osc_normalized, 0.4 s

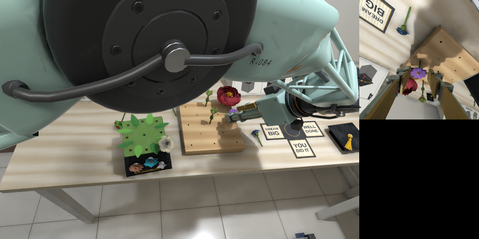R 1006 -315 102, 15 56 -82, -97 25 0, 52. Base. Camera 486 -419 671, 50 34 -80, 63 -77 6

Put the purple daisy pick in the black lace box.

[-0.005, -0.018, 0.154, 0.000, 0.000, 0.000, 0.57, 0.000, 0.000, 0.000]
